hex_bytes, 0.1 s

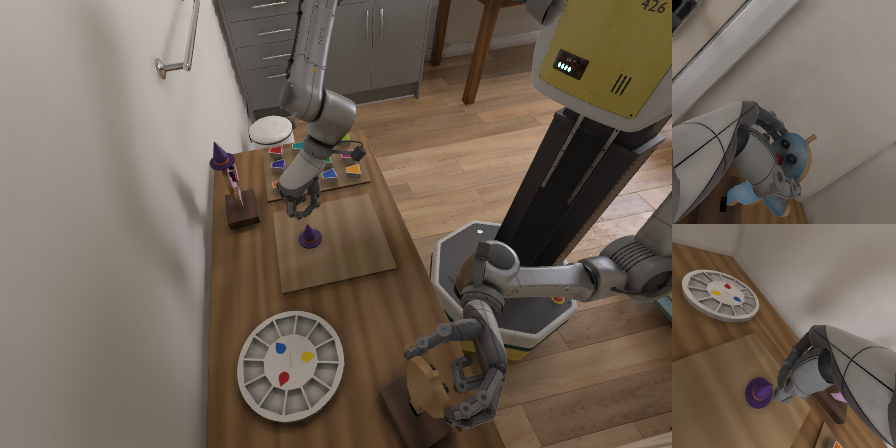R -108 583 514, 0 100 0, -81 0 -59, 0, tips 19 45 122, 20 56 124, 7 49 67, -12 47 60. L 103 509 129, -89 3 -46, -46 4 89, 73, tips 11 -6 134, 26 -94 135, 7 -95 135, -11 -46 60. Camera 689, -5 77 63, 100 7 0

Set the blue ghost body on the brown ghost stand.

800800800800800800FFF8008008008008008008008008008008008007E18007FC800800800714800800800800800800800800800800800800
